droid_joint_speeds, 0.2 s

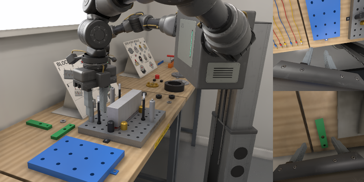R joints 96 63 -124 63 -66 15 117, 481 -646 65, -1 0 -100, 41 91 0, 83. L joints 125 45 -124 117 -72 18 -73, 470 331 243, 0 0 -100, -77 -64 0, 36. Torso joints 805. Base. Camera 424 982 514, -9 -94 -32, -100 9 3

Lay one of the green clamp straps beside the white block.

[-0.24, -0.07, 0.04, -0.12, 0.19, 0.03, 0.01, 0.25, 0.00, 0.00, 0.00, 0.00, 0.00, 0.00, 0.00, 0.68, 0.000, 0.000, 0.000, 0.00]
